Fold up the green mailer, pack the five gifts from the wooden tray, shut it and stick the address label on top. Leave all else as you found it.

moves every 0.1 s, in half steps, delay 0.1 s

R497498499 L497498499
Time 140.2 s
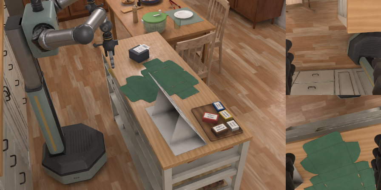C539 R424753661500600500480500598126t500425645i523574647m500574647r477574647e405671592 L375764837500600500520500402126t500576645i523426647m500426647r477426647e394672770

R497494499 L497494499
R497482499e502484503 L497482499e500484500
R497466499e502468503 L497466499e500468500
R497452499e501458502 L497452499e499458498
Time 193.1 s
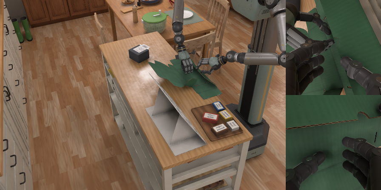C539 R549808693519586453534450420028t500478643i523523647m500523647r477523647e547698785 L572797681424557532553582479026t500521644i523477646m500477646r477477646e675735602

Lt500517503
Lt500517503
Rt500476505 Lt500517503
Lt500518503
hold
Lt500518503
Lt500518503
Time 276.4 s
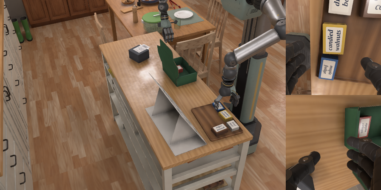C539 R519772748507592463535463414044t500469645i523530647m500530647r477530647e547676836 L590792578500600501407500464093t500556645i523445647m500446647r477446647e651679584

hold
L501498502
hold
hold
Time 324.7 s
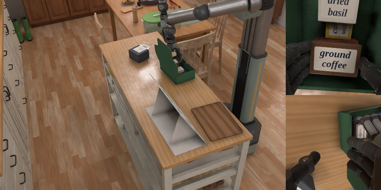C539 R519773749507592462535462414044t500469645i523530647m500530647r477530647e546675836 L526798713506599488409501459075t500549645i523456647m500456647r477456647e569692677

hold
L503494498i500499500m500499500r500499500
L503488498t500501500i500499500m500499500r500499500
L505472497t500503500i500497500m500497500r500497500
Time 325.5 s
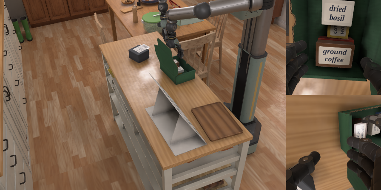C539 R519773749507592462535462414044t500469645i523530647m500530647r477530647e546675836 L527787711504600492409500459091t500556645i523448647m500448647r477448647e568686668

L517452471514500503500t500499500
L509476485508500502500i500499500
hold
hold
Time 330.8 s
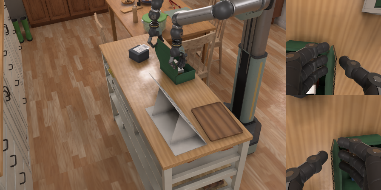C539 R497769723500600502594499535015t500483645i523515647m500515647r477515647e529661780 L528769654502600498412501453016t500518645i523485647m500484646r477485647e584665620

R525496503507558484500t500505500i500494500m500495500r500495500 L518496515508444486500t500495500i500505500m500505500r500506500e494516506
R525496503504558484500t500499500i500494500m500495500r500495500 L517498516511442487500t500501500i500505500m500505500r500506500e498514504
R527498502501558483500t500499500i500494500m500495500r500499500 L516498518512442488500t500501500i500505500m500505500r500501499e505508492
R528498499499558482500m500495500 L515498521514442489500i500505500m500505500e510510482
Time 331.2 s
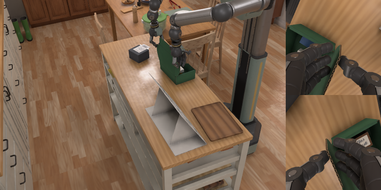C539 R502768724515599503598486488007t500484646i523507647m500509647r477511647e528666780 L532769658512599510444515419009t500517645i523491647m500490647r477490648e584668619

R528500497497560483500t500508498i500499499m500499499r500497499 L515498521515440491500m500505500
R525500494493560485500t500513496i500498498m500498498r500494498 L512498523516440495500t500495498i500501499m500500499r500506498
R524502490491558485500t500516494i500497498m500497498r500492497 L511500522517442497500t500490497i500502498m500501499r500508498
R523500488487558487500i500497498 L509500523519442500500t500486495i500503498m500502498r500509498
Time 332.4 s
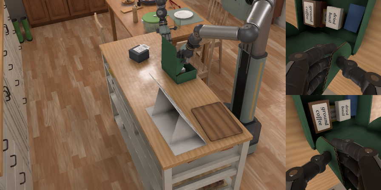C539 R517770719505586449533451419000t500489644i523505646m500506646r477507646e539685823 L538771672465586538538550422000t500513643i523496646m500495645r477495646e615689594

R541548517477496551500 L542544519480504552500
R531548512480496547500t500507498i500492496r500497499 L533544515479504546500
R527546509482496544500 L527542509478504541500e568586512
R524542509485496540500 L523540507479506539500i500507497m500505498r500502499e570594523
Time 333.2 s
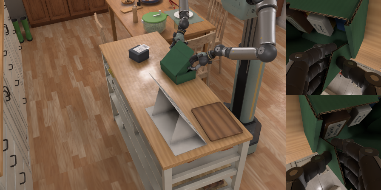C539 R529788725457552426568465435000t500489644i523505646m500506646r477508646e560708840 L551789677416552518503537407000t500512644i523496646m500495645r477494647e643725600

R504508500499498505500
hold
L501500502t500495498
Rt500504499i500495498m500495498r500497499 Lt500497499i500504498m500503499r500502499
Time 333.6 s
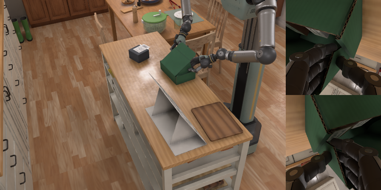C539 R530789725454548425569467436000t500489644i523505646m500506646r477508647e560709840 L551790677414549516501533406000t500512644i523497646m500495645r477494647e644726601

R504502500t500501500i500499500m500499500r500499500 L503498505t500499500i500501500m500501500r500501500
R504500500t500499500i500501500m500501500r500501500 L505498504t500501500i500499500m500499500r500499500
R507500500 L506498506
R509498504t500499500i500501500m500501500r500501500 L510496505i500499500m500499500r500498500
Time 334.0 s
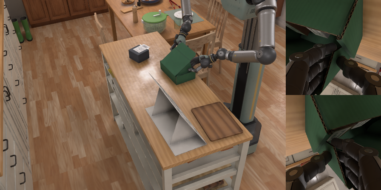C539 R530789726455548425570467436002t500488644i523506646m500508646r477509647e560709840 L552790677414549516501533406003t500514644i523496646m500494646r477493647e644726601

R517490508t500499500i500501500r500502500 L520490506t500500499i500499500m500498500r500498500
R524482513t500497500i500504500m500504500r500504500 L529482508t500503500i500496500m500496500r500496500
R531474521t500491500i500511500m500509500r500508500 L538476512t500508500i500489500m500490500r500490500
R528468523502500496500t500486500i500514500m500513500r500511500 L538474505505498497500t500514501i500484501m500486501r500487500
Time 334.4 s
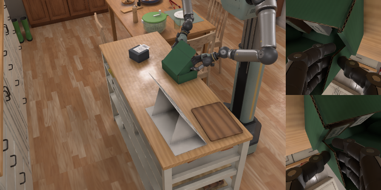C539 R534787728455549425570467436006t500486644i523508646m500510646r477512647e562708843 L556787679414549517500533406007t500516644i523493646m500491646r477490647e646726601

R504460526514500480500t500486500i500515500m500514500r500512499 L523480484517494485500t500515501i500483501m500485501r500485500
R481454526523502469500t500487500i500514500m500513500r500512499 L507486465527492474500t500514501i500484501m500486501r500486500
R469454526528502464500t500490500i500512500m500511500r500510500 L500490458530490472500t500512500i500486500m500487500r500487500
R469454526529502463500t500495500 L502488457530490472500t500512500i500487500m500487500r500488500
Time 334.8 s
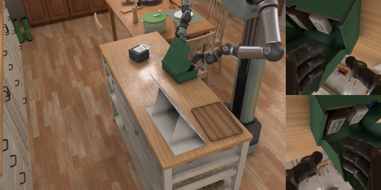C539 R534779734463563432564464432036t500471645i523525646m500525646r477525646e564696849 L560783675420557520510546412039t500531645i523475647m500475647r477474647e650719596

R467450530529504463500e468446487 L503488456531490470500t500512500i500488500m500487500r500487500
R467438523529512459500r500502500e450454467 L505488455533488466500t500513500i500488500m500488500r500486499
R467422508527524456500e436456452 L506490452538486463500t500513500i500488500m500488500r500484499
R478410483517538462500e435458439 L501496455542486461500t500513500i500488500m500488500r500484498
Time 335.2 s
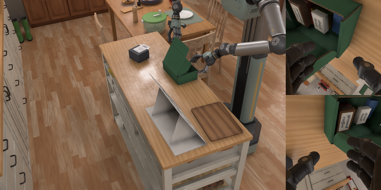C539 R527767739481583448548462421045t500468645i523531646m500530646r477530647e558685847 L561781666433568529529561426067t500544645i523460647m500460647r477456647e653704588

R488402458508552471500 L495502461541486459500t500513500i500488500m500488500r500484498
R497406445503556477500 L488506472541486459500t500513500i500488500m500488500r500485498
R499412437500558481500 L482510483541486459500t500514500i500488500m500488500r500486498e461494501
R508436418499554482500 L478514490541486459500t500512499i500488499m500488499r500488498e451502504
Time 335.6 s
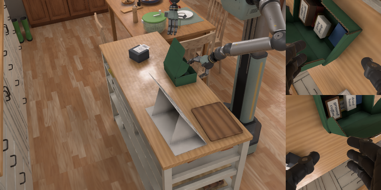C539 R525745728482590460500459409045t500468645i523531646m500530646r477530647e542674830 L559782659452574548559567455099t500561646i523444647m500444647r477431644e650696586

R516464396500550484500 L474516492539486460500i500492499r500494499
R521492382499544487500e439466350 L475518494539486460500t500503500r500501502
R523508376498538489500e456464347 L476522496541486459500t500500499r500509505
R529514379498534489500e473472348 L476524496542484458500t500498500r500515507
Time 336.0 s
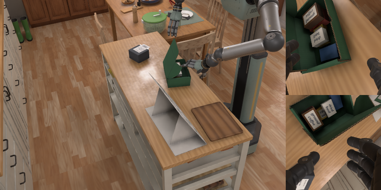C539 R528741707479591465470460414045t500468645i523531646m500530646r477530647e532669808 L555785659465569563578559478113t500567645i523437647m500436646r477418640e643698587

R534512383498532489500e488474350 L476520498541486459500r500514505
R532510406498526492500e501478378 L477516500539486460500r500509502
R523508434500520496500e505494412 L478514502540486462500
R515504470499510498500 L479514504540486462500
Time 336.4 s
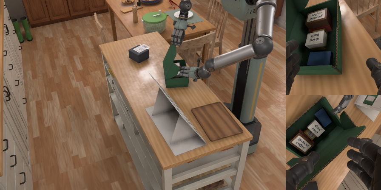C539 R534745683478593470449462423045t500468645i523531646m500530646r477530647e528662776 L549790658477556580594535502112t500566645i523436647m500436646r477435647e632704592

R507500493 L479516504540486462500
L476516503538486463500
R500500504499500498500 L476516503538486463500
L479516501536486464500
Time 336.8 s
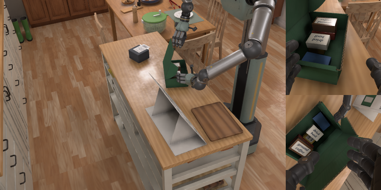C539 R535745681478593470446462424045t500468645i523531646m500530646r477530647e529663770 L544793658482535592598503518112t500565645i523436647m500436646r477436647e622714600

R501498502 L486516499532488469500
L496516500520494479500m500498500
Lm500493500
Lm500491499
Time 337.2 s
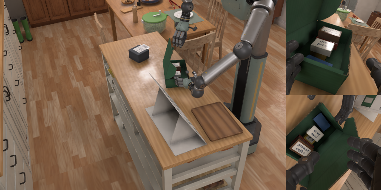C539 R535745681478593470446462425045t500468645i523531646m500530646r477530647e529663771 L541792658480518596596484523105t500566645i523436647m500442647r477436647e612720609

Lm500490499
Lm500488498
Lm500486498
R498498504 Lm500485497
R496500505 Lm500483497
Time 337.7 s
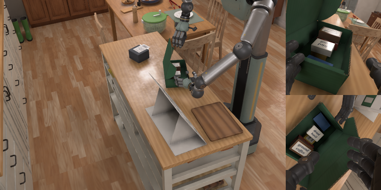C539 R535745681478593470446463425045t500468645i523531646m500530646r477530647e529663771 L541793657479518596596485523104t500565645i523436647m500443648r477436647e612721610

R495500503 Lm500482496
Lm500481496
Lm500480495
Lm500479494
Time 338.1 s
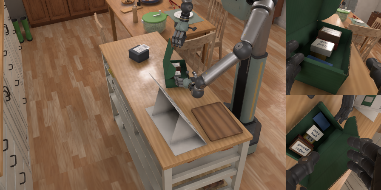C539 R534745681478593470446463425045t500468645i523531646m500530646r477530647e529663771 L541793657479518596596485523105t500565645i523436647m500443648r477436647e612721609

R498500504t500501500i500499500 L505516504t500497500i500502500m500489497r500502500
R499498510501496502500t500503500m500499500r500498500 L504504502t500494500i500505500m500498498r500505500
R502496515502490503500t500501500r500499500 L505488497497500488500t500491500i500509500m500504499r500508500
R506492522502484503500 L517478478t500489500i500510500m500508499r500510500
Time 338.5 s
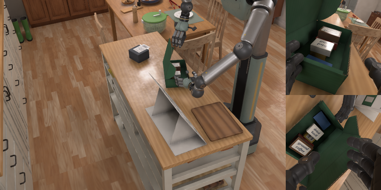C539 R534745682478593470448463423044t500469645i523530646m500530646r477530647e529663772 L541792657480519596596483523102t500562645i523439647m500442647r477439647e613721609

R513488529504480502500 L527470460498502497500t500491500i500511500m500511500r500511500
R518488533505476504500 L531466458493514511500t500493500i500511500m500512500r500512500
R519488535506476506500 L522464468489528523500t500495500i500512500m500512500r500512500
R514488538506476506500 L505466481485536533500t500494500i500512500m500512500r500512500
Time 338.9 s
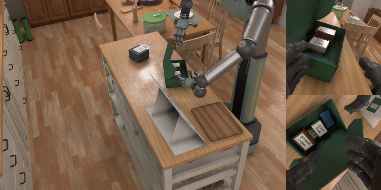C539 R537743688480593469462464415043t500469645i523530646m500530646r477530647e529662777 L546786649486522597598487517081t500552645i523452646m500454647r477452647e615715603

R510490539505474504500 L489468490482542536500t500493500i500512500m500512500r500512500
R508492537505474504500 L485468495481544538500t500492500i500512500m500511500r500512500
R508494537505474504500 L485466495482544539500t500491500i500505500m500505500r500505500
R507498535506474506500 L490466495482544539500t500491500i500505500m500504500r500505500
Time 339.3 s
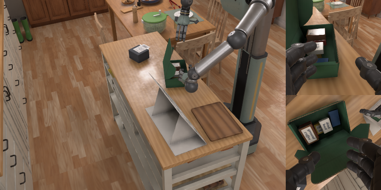C539 R538741696483594469481466408043t500469645i523530646m500530646r477530647e529660785 L544780646507533594598515487061t500546645i523466647m500467647r477466647e602701606

R504504533506474506500e503494528 L491468494482544539500t500490500i500503500r500503500
R495512531508474505500e502500529 L491468494482544539500t500493500i500501500m500501500r500501500
R485518530505476504500 L491468496482542539500t500497500i500503500m500503500r500503500
R482526532505476504500 L492468498482542539500t500499500i500501500m500501500r500501500
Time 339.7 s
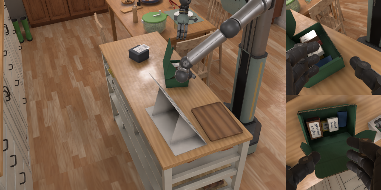C539 R538743702485594470501470405043t500469645i523530646m500530646r477530647e529659791 L542773644525550583580538453049t500536645i523469647m500469647r477468647e592686611

R480528533506474506500 L492468498482542539500t500496500
R480526533506474506500 L493470500482542539500t500496499i500501500m500501500r500501500
R482526532505476504500 L491474505481542538500t500492498i500504499m500503499r500504499
R485526530505476504500 L487476510481542538500t500498500i500501500m500499500r500501500
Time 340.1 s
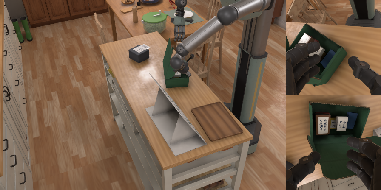C539 R533749709487595472521475406043t500469645i523530646m500530646r477530647e530663799 L540768642530569566546549427045t500533645i523470647m500471647r477470647e588670614

R483526529506474506500 L485476514482544539500t500499500i500499500m500499500
R483528529506474506500 L485478518483542538500e497462514
R483530527505476504500 L486480520483542538500r500499500e501474506
R488530519502482503500 L486482520481542538500e505476501
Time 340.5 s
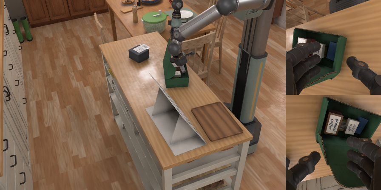C539 R529757716490596473542480411043t500469645i523530646m500530646r477530647e531667806 L535763646524587544500545411043t500531645i523470646m500471647r477471647e588656617

R491526512502490503500 L484484519482542539500e508482498
R494520506 L484484519482542539500e513492487
R498514501501498502500 L485484518483542538500e516500481
R500508500 L485482518482544539500e515504482
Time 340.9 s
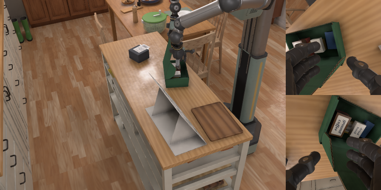C539 R527761718490596474546481413043t500469645i523530646m500530646r477530647e531669807 L531760649510596527464529411043t500531645i523470646m500471647r477470646e591653615

R503502501500500500500 L485486518482540536500e512504486
R503498501 L486502516487530529500e505508492
L488518512491520520500
L494516506496510509500
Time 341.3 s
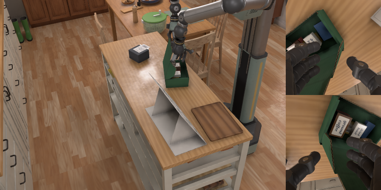C539 R527762718490596474547481414043t500469645i523530646m500530646r477530647e531670807 L527760652491598515436506424043t500531645i523470646m500471647r477470646e594654612

hold
hold
hold
hold
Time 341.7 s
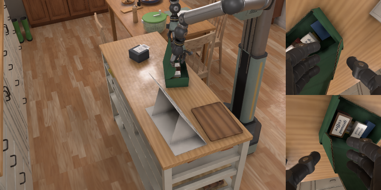C539 R526762718490596474547481414043t500469645i523530646m500530646r477530647e531670807 L526761653490598515435505424043t500531645i523470646m500471647r477470646e594655612

hold
R504498500
R506498499
hold
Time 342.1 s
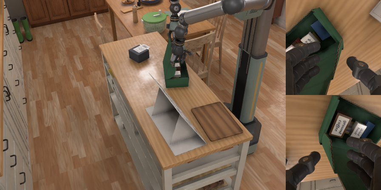C539 R527762718490596474547481413043t500469645i523530646m500530646r477530647e531670807 L527761653490598515435505424043t500531645i523470646m500471647r477470646e594655612

hold
hold
R500528500496508500500t500502500i500498500m500498500r500497500 L492526498496508505500t500498500i500502500m500503500r500503500
R496554498494514501500t500504500i500496500m500496500r500495500e498534501 L481550495494514506500t500495500i500505500m500505500r500505500e485520509
R496548500496510500500i500496500m500496500e499528498 L482548497e478544511
